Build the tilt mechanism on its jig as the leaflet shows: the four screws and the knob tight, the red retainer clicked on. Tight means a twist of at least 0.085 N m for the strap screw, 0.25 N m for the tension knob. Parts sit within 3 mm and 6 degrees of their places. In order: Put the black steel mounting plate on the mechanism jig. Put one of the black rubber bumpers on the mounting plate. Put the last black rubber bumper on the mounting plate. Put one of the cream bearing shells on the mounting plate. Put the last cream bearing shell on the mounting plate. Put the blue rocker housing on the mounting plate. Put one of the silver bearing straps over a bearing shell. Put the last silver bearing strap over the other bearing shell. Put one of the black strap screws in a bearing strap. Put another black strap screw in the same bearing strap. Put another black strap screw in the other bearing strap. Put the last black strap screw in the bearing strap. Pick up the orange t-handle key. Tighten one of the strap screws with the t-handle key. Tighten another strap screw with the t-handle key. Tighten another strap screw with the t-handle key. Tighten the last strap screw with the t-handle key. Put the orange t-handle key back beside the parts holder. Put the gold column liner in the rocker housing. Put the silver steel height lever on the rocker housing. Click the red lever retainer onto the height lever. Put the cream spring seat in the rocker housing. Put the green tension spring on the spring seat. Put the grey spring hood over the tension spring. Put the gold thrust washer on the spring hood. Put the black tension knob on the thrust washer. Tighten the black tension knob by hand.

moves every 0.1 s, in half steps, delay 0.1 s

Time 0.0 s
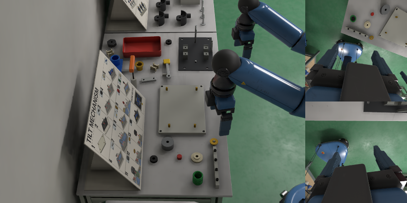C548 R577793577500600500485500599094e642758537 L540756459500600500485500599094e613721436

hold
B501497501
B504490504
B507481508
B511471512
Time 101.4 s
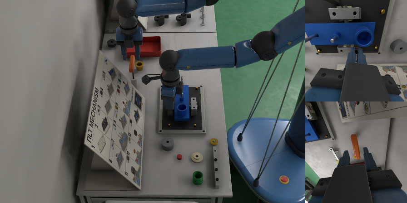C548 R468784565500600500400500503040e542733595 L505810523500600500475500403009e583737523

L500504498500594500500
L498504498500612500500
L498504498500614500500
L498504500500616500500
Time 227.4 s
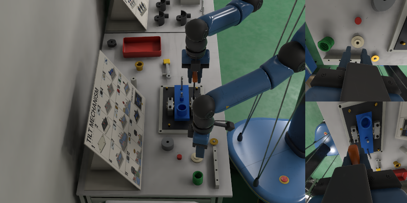C548 R527786533500600500402500483021e580740591 L529812471500600500523500597030e600731501

R500500500500384500500
R500498500500384500500
R500498502500384500500
R500500502500384500500
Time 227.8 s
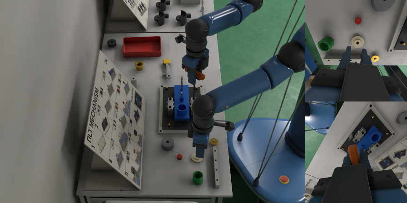C548 R527786533500600500442500418021e580740591 L529812471500600500523500597030e600731501

R502500500500392500500
R502500500500434500500
R500498500500478500500
hold
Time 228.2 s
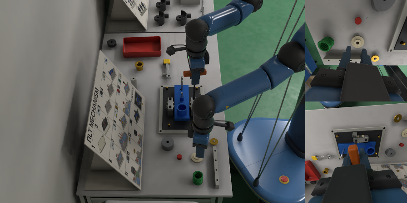C548 R527786533500600500513500401021e580740591 L529812471500600500523500597030e600731501

hold
R500502500
R500504500
R500506500
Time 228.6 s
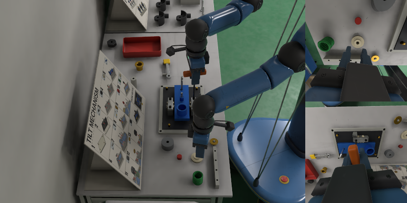C548 R527786533500600500513500401021e580740591 L529812471500600500523500597030e600731501

R500510500500508500500
R500508500500548500500
R500502500500592500500
R500502500500612502500
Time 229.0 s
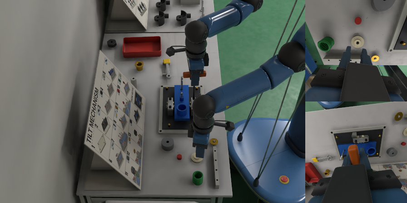C548 R527787533500600501487501401021e580740591 L529812471500600500523500597030e600731501

R500502500500616502500
R500502500500618500500
R500502500498616500500
R500502500498616500500
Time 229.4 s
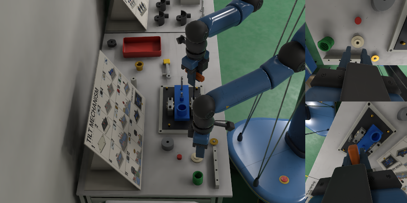C548 R527787533500600500415500448021e580740591 L529812471500600500523500597030e600731501

R500502498500616500500
R500502498500616500500
R500502498500616500500
R500502500498616500500
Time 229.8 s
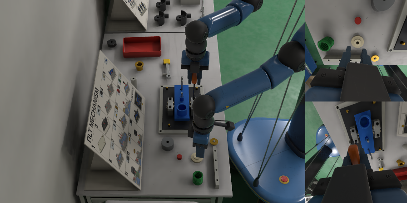C548 R527787533500600501403500523021e580740591 L529812471500600500523500597030e600731501

R500502500498616502500
R500502498500616500500
R500502498500616500500
R500502500498616502500
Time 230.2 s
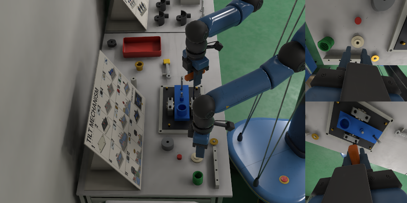C548 R527787533500600501467499594021e580740591 L529812471500600500523500597030e600731501

R500502500498616502500
R498502500500616500500
R498502498500616500500
R500502500500616502500
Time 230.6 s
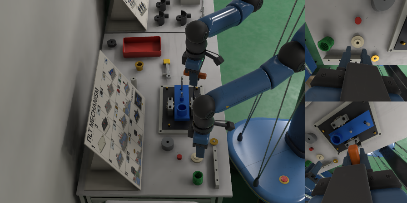C548 R527787533500600501553499585021e580740591 L529812471500600500523500597030e600731501

R500502500498616502500
R500502500498616502500
R500502500500616500500
R500502500500616500500
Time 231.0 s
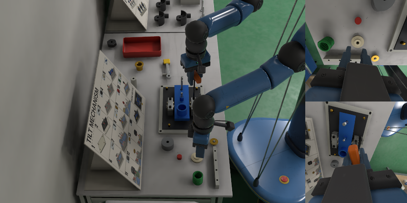C548 R527788533500600500599500512021e580740591 L529812471500600500523500597030e600731501

R500502500500608500500
R500494500500566500500
R500488500500514500500
R500488500500454500500
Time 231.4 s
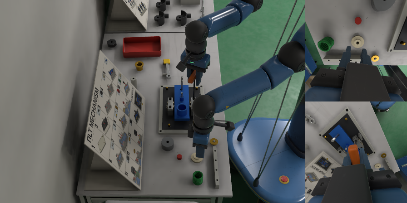C548 R527787533500600500588500452021e580740591 L529812471500600500523500597030e600731501

R502494500500406500500
R502498500500388500500
R500500500500386500500
R500500500500384500500
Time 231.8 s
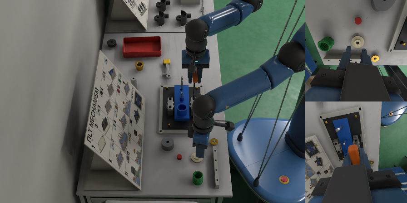C548 R527786533500600500600500508021e580740591 L529812471500600500523500597030e600731501

R500500500500384500500
R500500500500384500500
R500498500500384500500
R502498500500384498500
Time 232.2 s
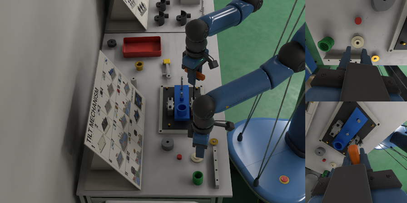C548 R527786533500600500547500589021e580740591 L529812471500600500523500597030e600731501

R502500502500384498500
R500500502500384500500
R500500500500386500500
R500498500500384500500
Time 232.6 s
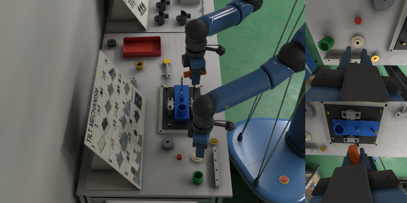C548 R527786533500600500471500596021e580740591 L529812471500600500523500597030e600731501

R500498500500384500500
R500500500500384500500
R500500500500384500500
R502498500500384500500
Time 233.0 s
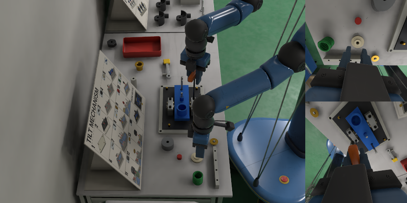C548 R527786533500600500404500527021e580740591 L529812471500600500523500597030e600731501

R502498500500384500500
R500500500500384500500
R500500500500384500500
R500500500500384500500
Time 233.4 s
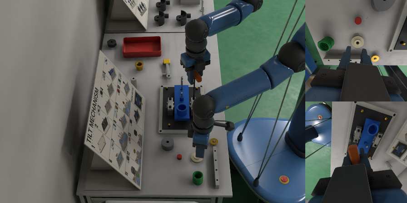C548 R527786533500600500413500451021e580740591 L529812471500600500523500597030e600731501

R500500500500384500500
R500498500500384500500
R502498502498392500500
R502498502498434500500
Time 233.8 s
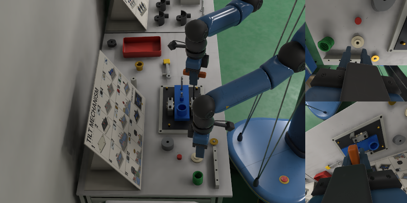C548 R527786533500600500494500400021e580740591 L529812471500600500523500597030e600731501

R500500500500478500500
hold
hold
R500506502
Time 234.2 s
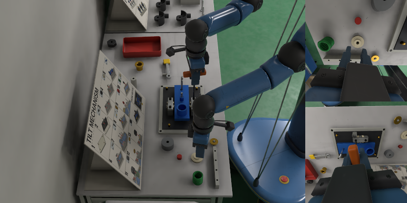C548 R527786533500600500513500401021e580740591 L529812471500600500523500597030e600731501

R500512502500508500500
R500508502500550500500
R500502500500594502500
R500502500500612502500
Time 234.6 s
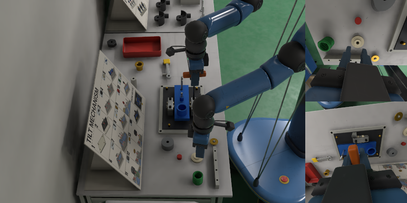C548 R527788533500600500496500400021e580740591 L529812471500600500523500597030e600731501

R500502500500616500500
R500502500500616500500
R500502500500616500500
R500502500500616500500
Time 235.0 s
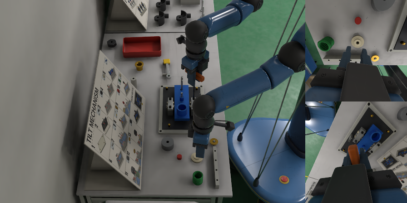C548 R527788533500600500415500448021e581740591 L529812471500600500523500597030e600731501

R500502500500616500500
R500502500500616500500
R500502498500616500500
R500502500500616500500
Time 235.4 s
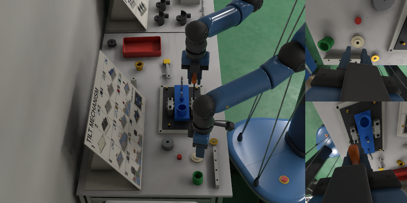C548 R527788533500600500403500523021e580740591 L529812471500600500523500597030e600731501

R500502500500618500500
R500502500500616500500
R500502500500616502500
R500502500500616502500
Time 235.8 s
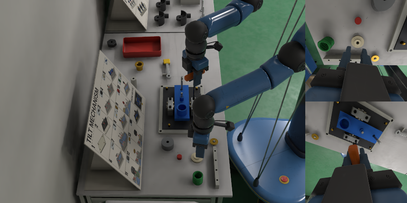C548 R527788533500600500467500594021e580740591 L529812471500600500523500597030e600731501

R498502500500616500500
R498502500500616500500
R500502500500616502500
R500502500500616502500
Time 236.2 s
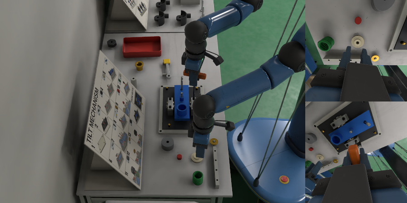C548 R527788533501600500553499585021e580740591 L529812471500600500523500597030e600731501

R500502500500616502500
R500502500500616502500
R500502500500616500500
R498502500500616500500
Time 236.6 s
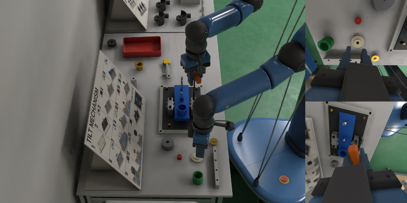C548 R527788533500600500599500512021e580740591 L529812471500600500523500597030e600731501

R500500500500608500500
R500494500500566502500
R500488500500514502500
R500486500500454500500
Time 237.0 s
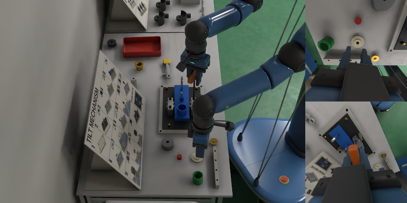C548 R527787533500600500588500452021e580740591 L529812471500600500523500597030e600732501

R500494500500406500500
R500500502500388500500
R500500502500386500500
R500500500500386500500
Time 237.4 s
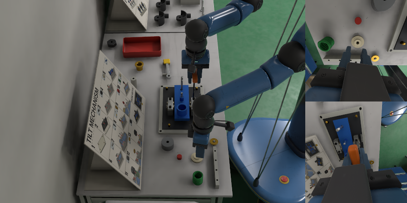C548 R527786533500600500600500508021e580740591 L529812471500600500523500597030e600731501

R502500500500384500500
R502498500500384500500
R500498500500384500500
R500498500500384500500
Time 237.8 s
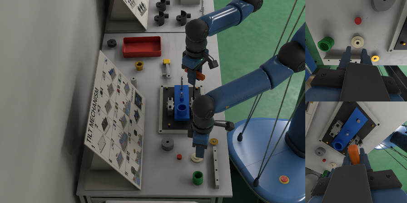C548 R527786533500600500557500582021e581740591 L529812471500600500523500597030e600731501

R500500500500384500500
R500500500502384500500
R500500500502384500500
R502498500500384500500
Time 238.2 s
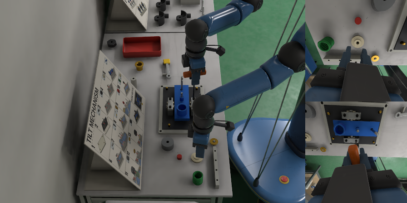C548 R527786533500600500461500592021e580740591 L529812471500600500523500597030e600731501

R502498500500384500500
R500500502500384500500
R500500502500384500500
R500500500500384500500
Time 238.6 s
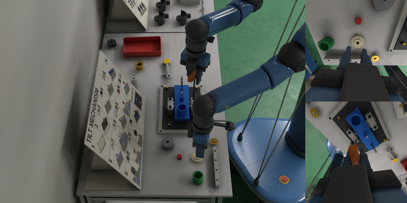C548 R527786533500600500407500537021e580740591 L529812471500600500523500597030e600731501

R500498500500384500500
R500498500500384500500
R502500500500384500500
R502500500500384500500
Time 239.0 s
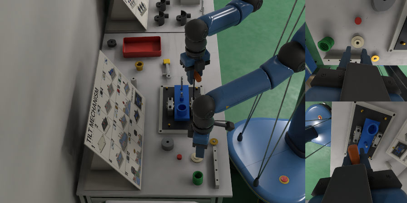C548 R527786533500600500419500442021e580740591 L529812471500600500523500597030e600731501

R500500500500384500500
R500498500500386500500
R500498500500394502500
R500500500500434502500
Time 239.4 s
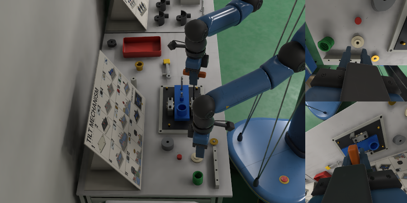C548 R527786533500600500483500401021e580740591 L529812471500600500523500597030e600731501

R502500502500476500500
hold
hold
hold
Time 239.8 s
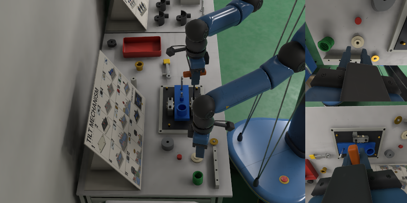C548 R527786533500600500513500401021e581740591 L529812471500600500523500597030e600731501

R502500500
R502506500
R502510500500508500500
R502508500500548500500
R502502500500588500500
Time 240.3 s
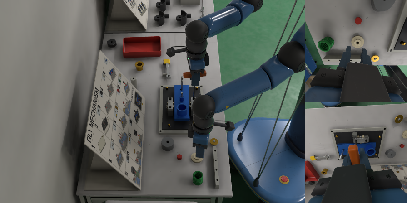C548 R527788533500600500497500400021e581740592 L529812471500600500523500597030e600731501

R502502500500606500500
R500502500500612498500
R500502500500612498500
R500502500500610500500
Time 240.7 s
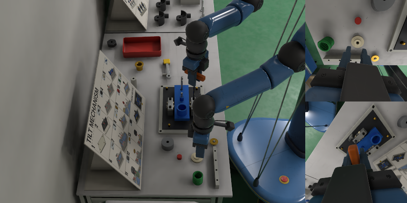C548 R527788533500600500423500436021e581740591 L529812471500600500523500597030e600731501

R502502500500610500500
R502502500500612500500
R500502500500612500500
R500502500498612500500
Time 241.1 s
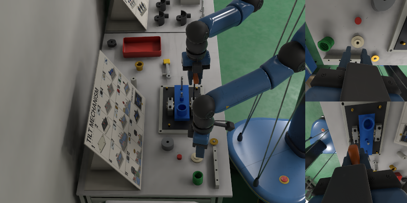C548 R527788533499600501400499505021e581740591 L529812471500600500523500597030e600731501

R500502500498610500500
R500502500500610500500
R500502500500612498500
R500502500500612500500
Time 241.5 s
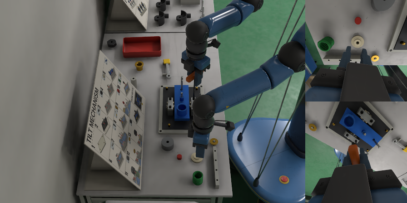C548 R527788533500600500447500585021e581740591 L529812471500600500523500597030e600731501

R500502500500612500500
R500502500498612500500
R500502500498610500500
R500502500500610500500
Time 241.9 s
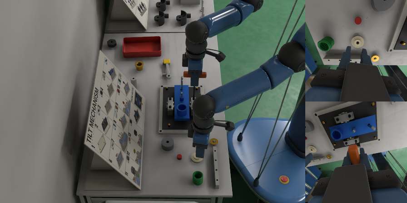C548 R527788533500600500529500596021e581740591 L529812471500600500523500597030e600731501

R500502500500612500500
R502502500500612500500
R502502500500610500500
R500502500500602500500
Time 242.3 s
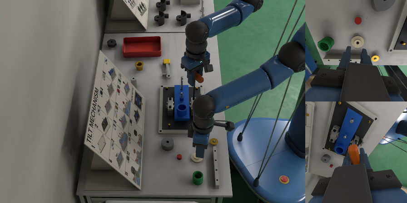C548 R527788533500600500587500550021e581740591 L529812471500600500523500597030e600731501

R500502500500564500500
R500502500500524500500
hold
hold
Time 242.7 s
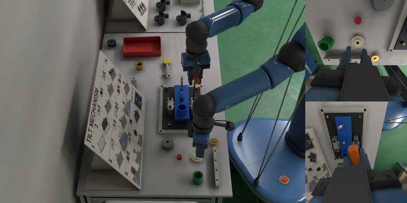C548 R527788533500600500599500513021e581740591 L529812471500600500523500597030e600731501

R500500500500484500500 L486500501502492504500
R500496500500470500500 L470500503502480510500
R500482500500478500500 L444498504501464520500
R496464502500488500500 L426500507501452526500
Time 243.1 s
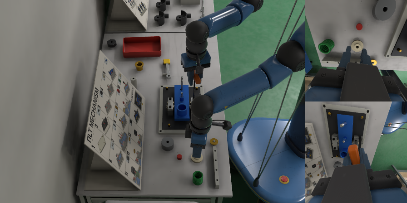C548 R527786533500600500596500527021e581740591 L522812472491600500507501600030e598730501

R480448511500480498500 L428500507501454526500
R457442522500462498500 L444502506499462522500
R430460535500436500500 L466510503497478514500
R410484546500416500500 L486518501498492506500
